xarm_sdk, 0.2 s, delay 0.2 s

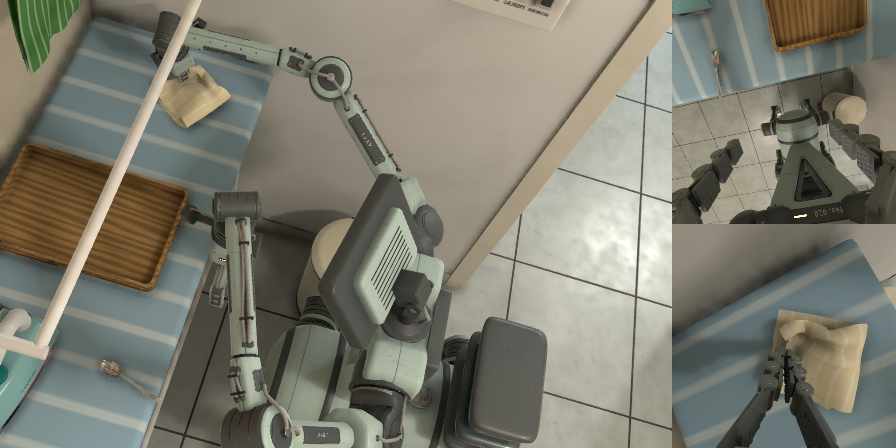R 669 -494 900, -1 -33 -94, -78 60 -20, 1. L 406 30 1081, 0 0 -100, 0 -100 0, 116. Camera 305 618 2393, -4 -49 -87, -96 -23 18
right.set_servo_cartesian([668.5, -494.3, 900.2, -168.2, -15.2, -130.7])
right.set_gripper_position(11)
left.set_servo_cartesian([406.5, 30.2, 1081.3, 179.9, 0.0, 0.1])
left.set_gripper_position(850)

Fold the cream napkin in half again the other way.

right.set_servo_cartesian([682.6, -505.6, 878.8, -163.8, -14.7, -131.8])
right.set_gripper_position(0)
left.set_servo_cartesian([406.6, 30.3, 1081.2, 179.9, 0.0, 0.2])
